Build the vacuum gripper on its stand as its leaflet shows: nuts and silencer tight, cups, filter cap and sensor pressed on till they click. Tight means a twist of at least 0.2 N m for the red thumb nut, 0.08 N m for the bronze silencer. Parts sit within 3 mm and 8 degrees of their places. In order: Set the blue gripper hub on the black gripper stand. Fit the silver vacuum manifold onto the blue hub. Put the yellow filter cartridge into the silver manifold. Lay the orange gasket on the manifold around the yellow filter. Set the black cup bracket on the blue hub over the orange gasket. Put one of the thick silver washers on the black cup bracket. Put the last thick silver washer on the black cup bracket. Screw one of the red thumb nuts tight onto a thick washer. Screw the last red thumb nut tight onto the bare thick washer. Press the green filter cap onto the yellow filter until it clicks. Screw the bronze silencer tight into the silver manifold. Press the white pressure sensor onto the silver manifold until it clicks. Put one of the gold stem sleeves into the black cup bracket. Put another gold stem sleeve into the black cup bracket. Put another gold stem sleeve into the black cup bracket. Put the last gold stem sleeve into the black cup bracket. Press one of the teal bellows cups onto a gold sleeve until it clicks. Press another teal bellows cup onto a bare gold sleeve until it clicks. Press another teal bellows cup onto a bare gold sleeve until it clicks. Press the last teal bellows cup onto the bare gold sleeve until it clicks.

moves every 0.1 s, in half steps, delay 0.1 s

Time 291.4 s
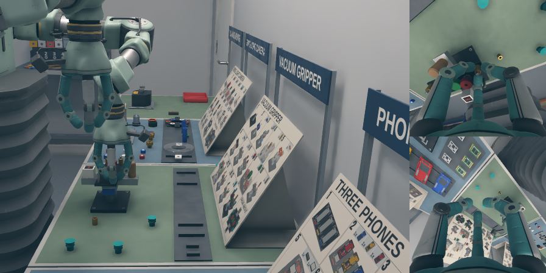C518 R446561452500600501471499596023t500480647i517510646m483510647e423509385 L446610508501600500511500401015t500516647i513493647m486493646e450530575

R495514514 L496476504
R492532531500496500500 L498454508500498500500
R487562551500480500500 L506434532500490500500
R484584569500458500500 L514426563500478500500
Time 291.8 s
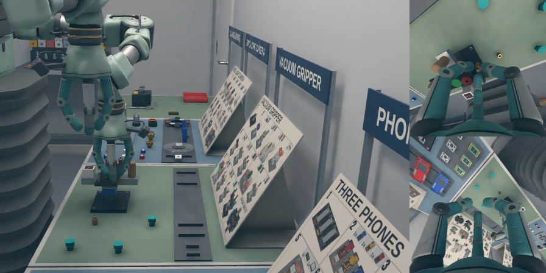C518 R445565455500600501469499595023t500480647i517510646m483510647e426511388 L446605509501600500512500401017t500517647i514492647m485492646e450527577

R481600581500434500500 L522440601500466500500
R479606589500414500500 L527462625500458500500
R477608592500400498500 L530484640500452502500
R477606588500394498500 L533494644500446502500
